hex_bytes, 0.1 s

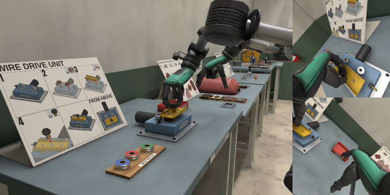R 291 180 1129, 0 100 0, -92 0 40, 96, tips 15 -12 123, 24 105 124, 6 106 125, -10 40 67, -21 39 60. L 100 217 925, 0 100 0, 81 0 58, 31, tips 15 -23 124, 24 -69 125, 5 -68 125, -10 -43 56, -22 -42 51. Base. Camera 319, 0 20 98, 100 0 0

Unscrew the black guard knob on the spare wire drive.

80080080080080080000080080080080080080080080080080080080080080080080A8038007F8800AAA8837FE82280A8007E980080D7E180080081A80D7F880382A800800800
